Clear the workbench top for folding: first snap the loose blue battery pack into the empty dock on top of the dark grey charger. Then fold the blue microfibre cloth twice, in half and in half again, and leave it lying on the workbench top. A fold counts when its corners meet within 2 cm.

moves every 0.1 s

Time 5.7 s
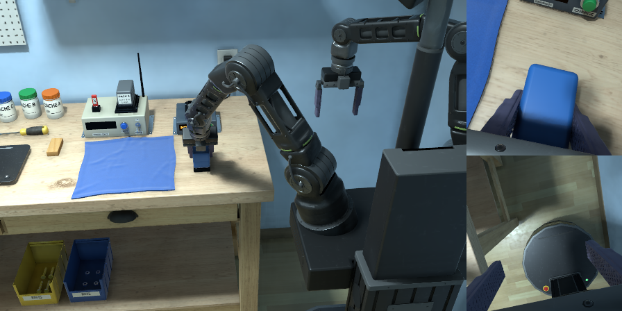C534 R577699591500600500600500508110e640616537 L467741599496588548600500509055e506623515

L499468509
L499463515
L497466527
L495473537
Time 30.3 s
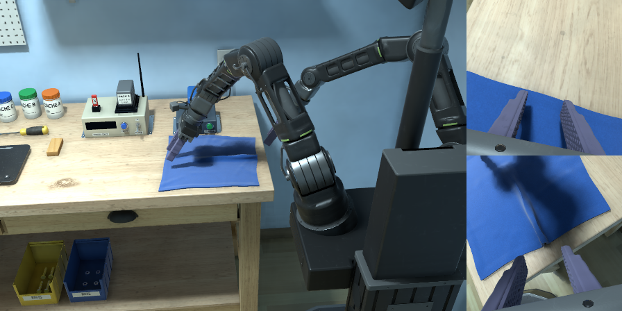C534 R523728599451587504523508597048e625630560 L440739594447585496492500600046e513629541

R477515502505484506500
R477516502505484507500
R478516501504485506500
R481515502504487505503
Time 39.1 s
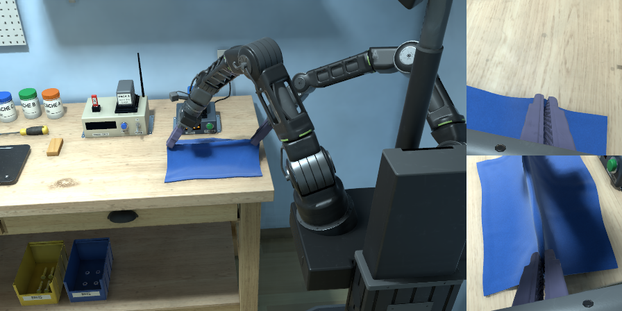C534 R512733604441581497496500600006e623645574 L440733601447585498496500600005e513629542

R511456523500495500500 L512456510500495500500
R512456526500494500500 L514456511500494501500
R513457526500494500500 L514457511499494501500
R512462522500495500500 L513461510499495500500
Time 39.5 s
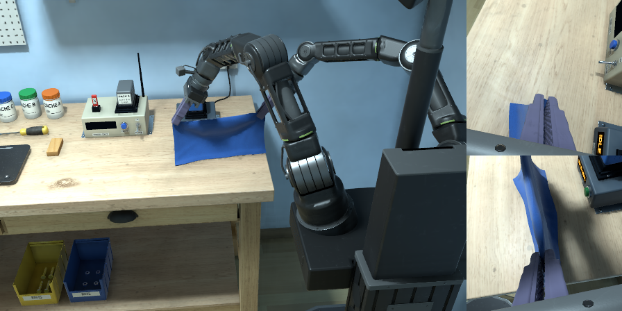C534 R517712617442581492487500599005e627645575 L446712607447585493487500599005e516626539

R510470518500496500500 L510469507500496500500
R506480511500497500500 L507480504500497500500
R504489505 L504489502
R502495502 L502495500
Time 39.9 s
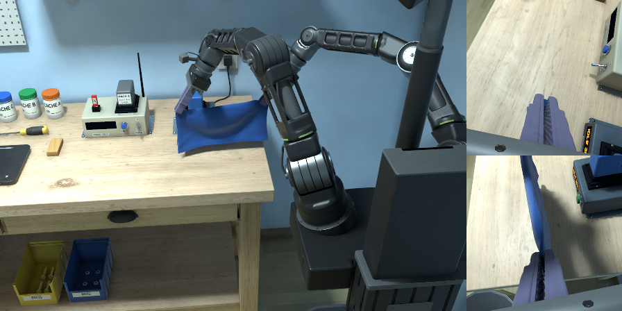C534 R519705621442581490483500599005e625646576 L449705609448585491483500599005e518626540

hold
hold
hold
R501499499500499500500
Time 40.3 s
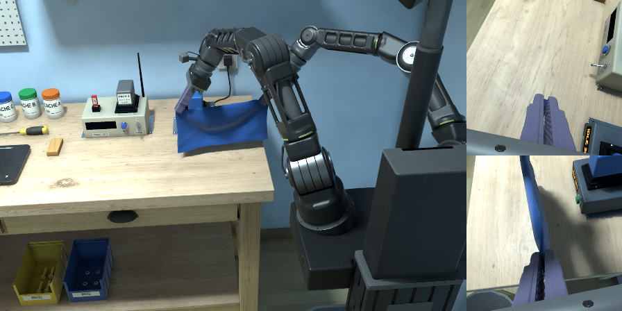C534 R519704622442581490483500599005e625646576 L449705609448585491483500599005e518626540

hold
hold
hold
hold
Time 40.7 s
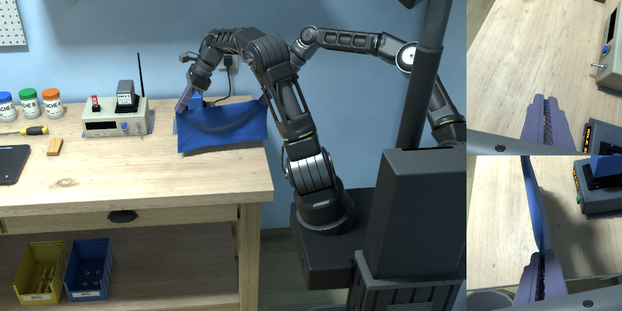C534 R519704622442581489483500598005e625647576 L449705609448585491483500599005e518626540

hold
hold
hold
hold
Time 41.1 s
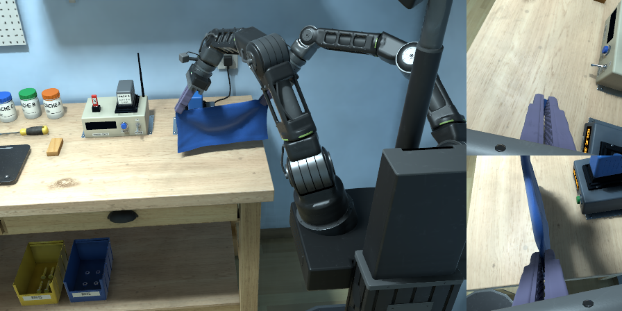C534 R519704622442581490483500598005e625647576 L449705609448585491483500599005e518626540

hold
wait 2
R502507491 L502506491
R503515481 L502514482
R504520470 L503519471
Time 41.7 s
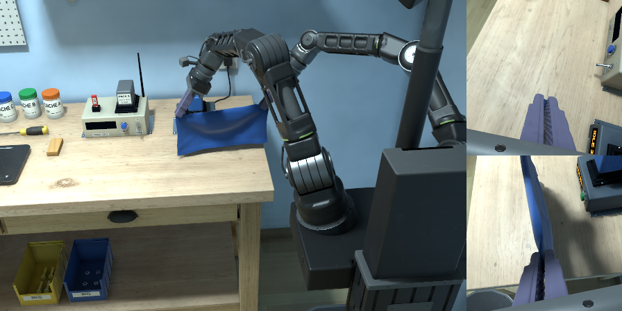C534 R520708618442581490483500598005e627645575 L449708605448585491483500599005e517625537

R504523462 L504523462
R505525457 L505526457
R505527456 L505527457500499500500
R505530459 L504530459
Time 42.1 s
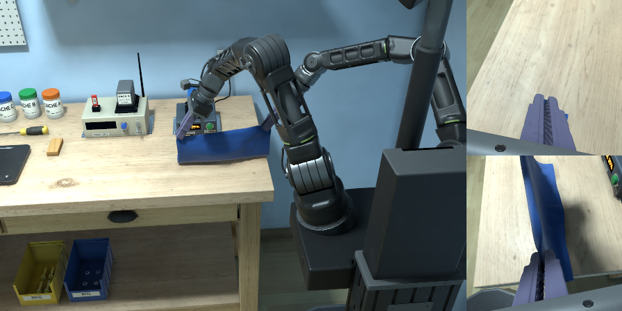C534 R521720600442581490483500599005e633639571 L450720588448585491483500599005e516621526

R505533461 L504533461
R504534462 L504534462
R504533464 L504533463
R504529469 L503529468
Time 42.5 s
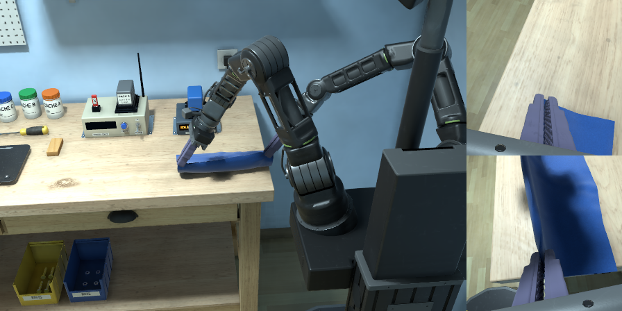C534 R523735584442581490483500598005e632637570 L452735571448585491483500598005e514620521

R504523474 L503523474
R503518480 L503517480
R502512485500500500531 L502511486500500500531
R502506492 L501505492
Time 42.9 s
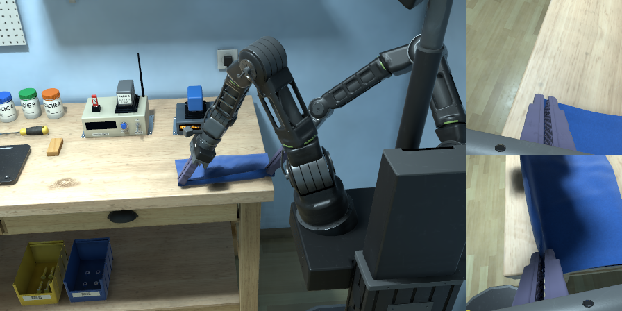C534 R523743575442581490483500598005e630637569 L453743563448585491483500599005e514621521

L501501496
hold
hold
hold
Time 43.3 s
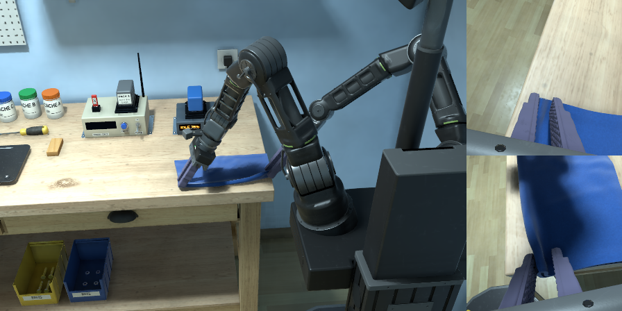C534 R524744574442581490483500599028e629637569 L453744562448585491483500598021e514621521

hold
hold
hold
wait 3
R501499499500500500464 L501489499500500500503
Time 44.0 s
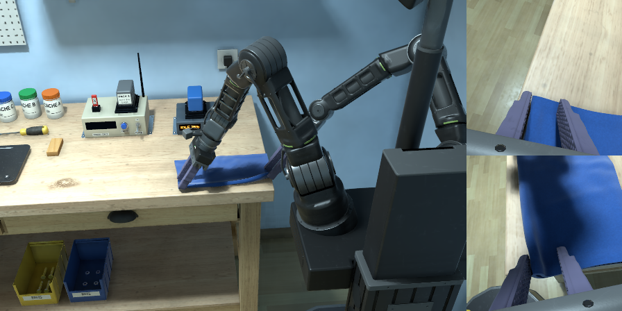C534 R524744574442581490483500598036e629637569 L453744562448585491483500598036e513621521

L500478499500500500508
L495468499
L488462499
L477463500
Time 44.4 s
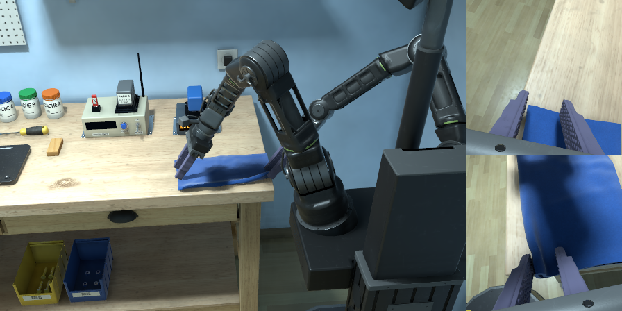C534 R524744574442581489483500598027e629637569 L450731562448585491483500599044e514619509

R502500499 L468467500
R508500498 L463469500
R513499497500500500531 L464470499
R510498498 L470475500
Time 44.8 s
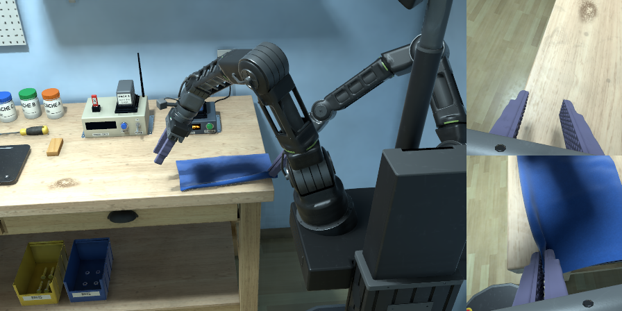C534 R526744573443581489483501598005e632637569 L434718562449585491483500598044e513619508

R504499499 L476480500
L484487499
L492493499
L498496499
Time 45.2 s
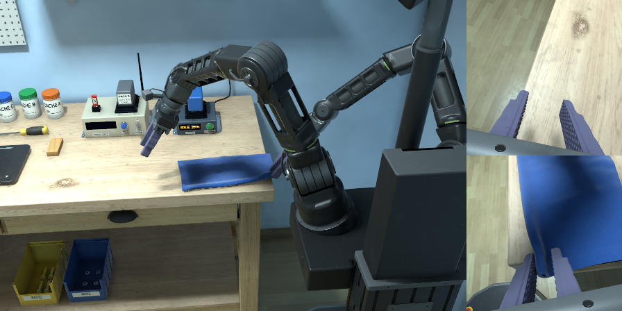C534 R527744573443581489483501598022e632636569 L427712562448585491483500598044e513620510

hold
hold
hold
hold
hold
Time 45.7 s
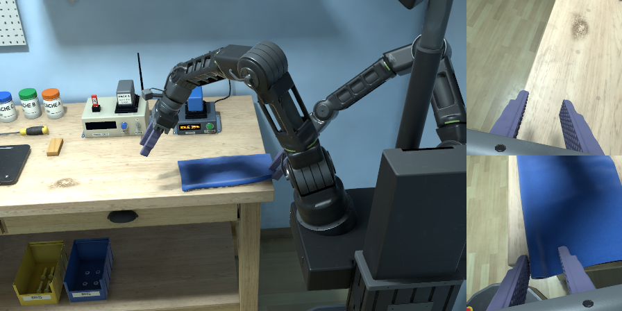C534 R527744573443581489483501598040e632636569 L426712562448585491483500598044e513620510

R506497500497502502500
R512494500494504503503
R517493500490506503500
R517493501486507504504
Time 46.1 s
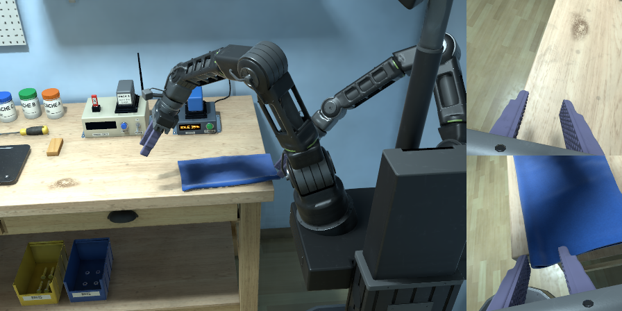C534 R531742574439578486488509599040e640638572 L426712562448585491483500598044e513620510

R514495502485508505500
R510498502485508505500
R507500502484508504500
R506501503484508505500
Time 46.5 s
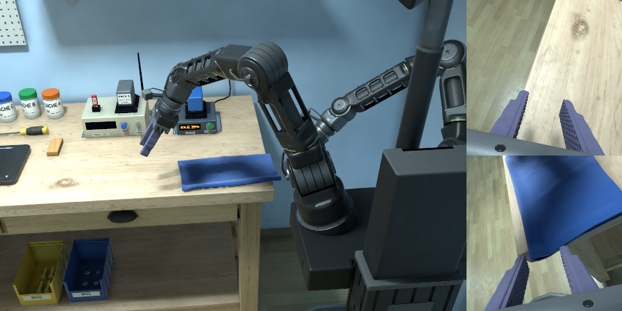C534 R536741575432570476500532595044e652647578 L426712562448585491483500598044e513620510

R505501503485508505500
R505501503485508505500
R504501503484508505500
R503502503484509505500
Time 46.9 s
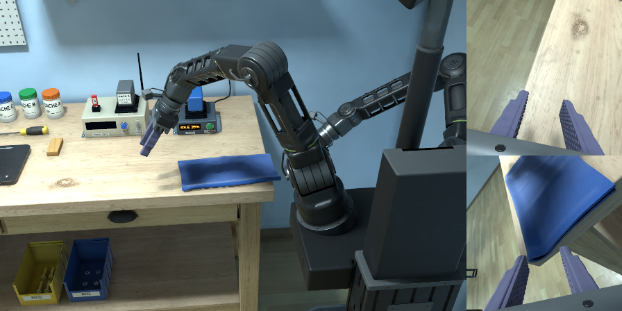C534 R538742577424558470508554584044e661659584 L426712562448585491483500598044e513620510

R503502503485509505500
R503502503485508505500
R503502504485508505500
R503502504485509504500
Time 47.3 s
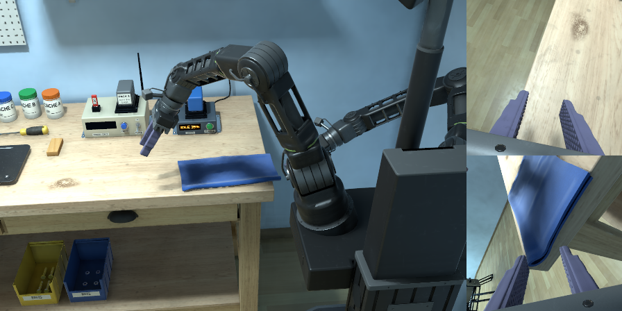C534 R539743579416544469515575565044e668671586 L426712562448585491483500598044e513620510

R503501504485509504500
R503501504485508505500
R503502504485508505500
R503502504485508505500
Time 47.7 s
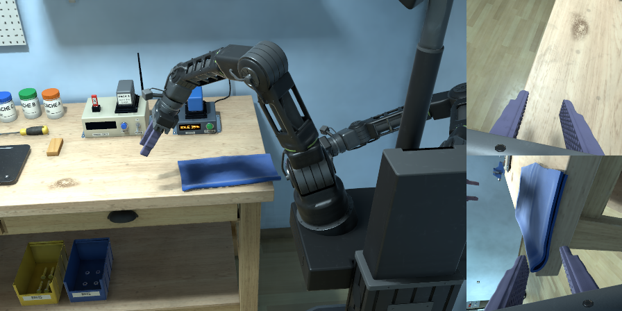C534 R540744581409531471516589544044e675683585 L426712562448585491483500598044e513620510

R502502504484509505500
R501502505484509505500
R499503505485508505500
R498503504486508504500
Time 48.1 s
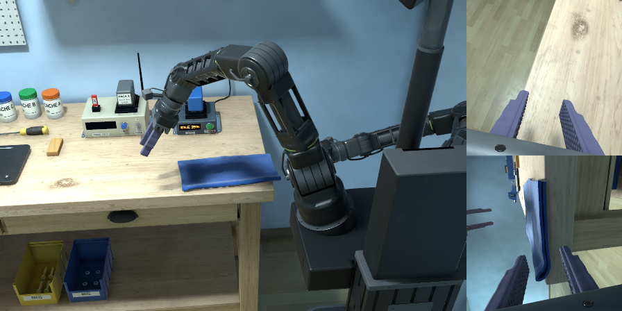C534 R539746584404518477514597519044e680697583 L426712562448585491483500598044e513620510

R497502503487508504500
R496502503488507504500
R496502502491505502500
R498501500495503501500
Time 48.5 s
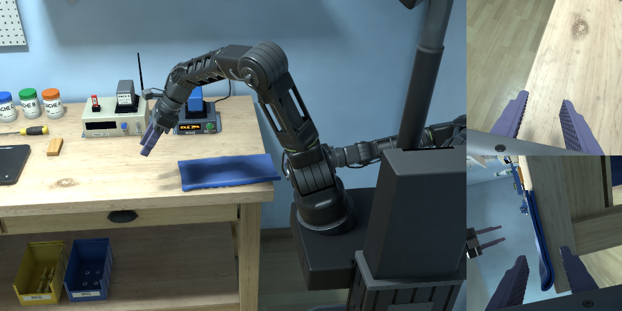C534 R538747585402511484511599502044e681707580 L426712562448585491483500598044e513620510

R500499500
hold
hold
hold
R493500495
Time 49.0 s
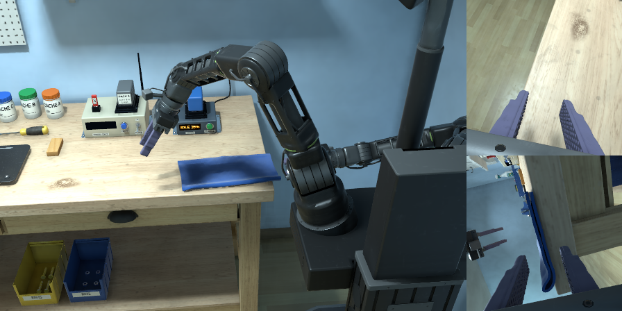C534 R538747585402511484511599501044e681708580 L426712562448585491483500598044e513620510

R485501492
R482501493
R483500494
R486500496
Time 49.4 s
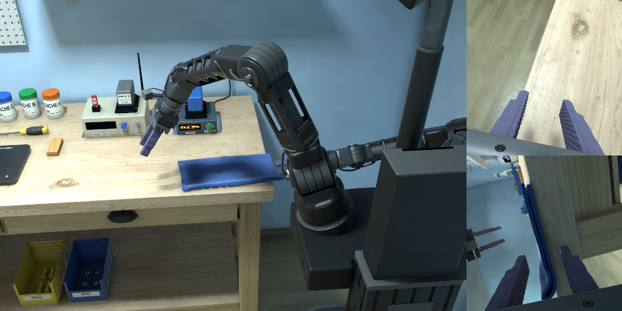C534 R530747582402511484511599501044e676712582 L426712562448585491483500598044e513620510

R489500498
R494500499
R499499499
hold
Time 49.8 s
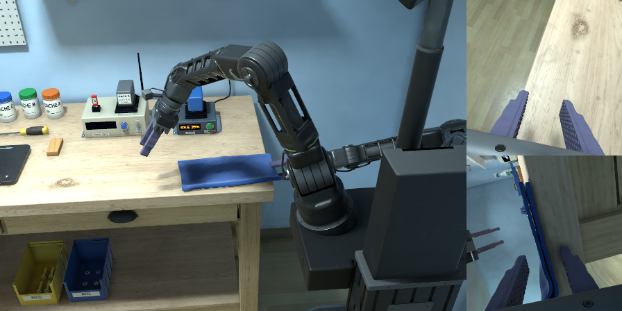C534 R527748582402511484511599501044e673713583 L426712562448585491483500598044e513620510

R502499499500500500460
R501499499500500500460
R501499499500500500460
R501499499500500500461
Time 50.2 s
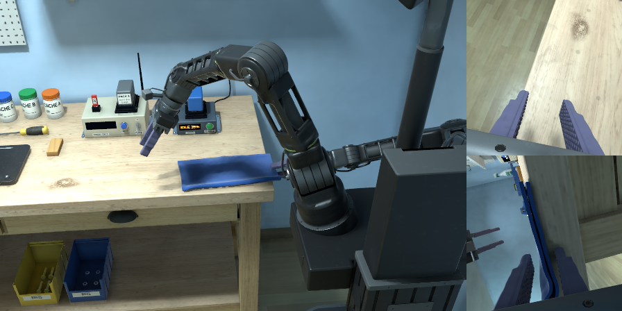C534 R527748582402511484511599501026e673713583 L426712562448585491483500598044e513620510

hold
hold
hold
hold
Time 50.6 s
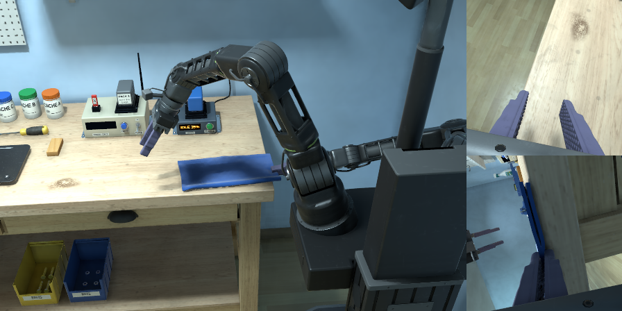C534 R527748582402511484511599501005e673713583 L426712562448585491483500598044e513620510

hold
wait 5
R495490498500500499500
R488481498501500497500
R481473497501500495500
